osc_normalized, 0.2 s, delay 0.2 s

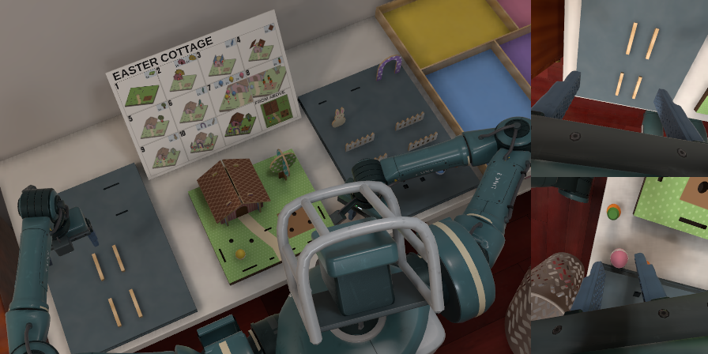R 319 -196 54, 0 1 -100, 87 50 0, 37. L 451 419 216, 0 0 -100, 1 -100 0, 90. Base. Camera -272 242 1614, 45 -16 -88, -41 -91 -4

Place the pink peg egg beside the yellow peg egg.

[0.000, 0.000, -0.056, 0.000, 0.000, 0.000, 0.33, 0.000, 0.000, 0.000, 0.000, 0.000, 0.000, -0.63, 0.000, 0.000, 0.000]
